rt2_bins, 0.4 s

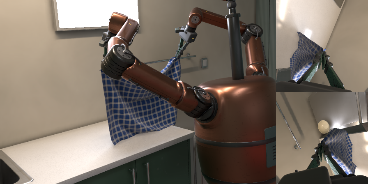R 591 -210 1341, 57 -1 -82, -82 8 -57, 2. L 588 343 1334, 56 0 -83, 82 10 56, 2. Camera -757 1188 1494, 77 -60 -19, -62 -78 -7

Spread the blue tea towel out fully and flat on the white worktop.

0 154 193 148 124 99 136 246 157 212 149 134 100 121 255
